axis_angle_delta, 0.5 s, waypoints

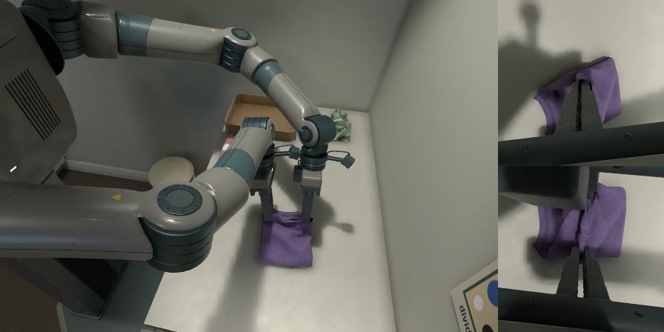R 589 123 81, 18 -23 -95, -3 -97 23, 7. L 691 128 79, 4 -36 -93, -1 -93 36, 4. Base. Camera 624 -321 772, -13 66 -74, 98 19 -1

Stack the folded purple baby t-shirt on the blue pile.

right position: -0.5 3.1 -4.2; rotation: -0.95 0.16 -0.27 0.5; gripper: 0.8
left position: 0.0 3.1 -4.4; rotation: -1.00 0.06 -0.01 6.5; gripper: 0.1
base: 0.0 0.0 0.0
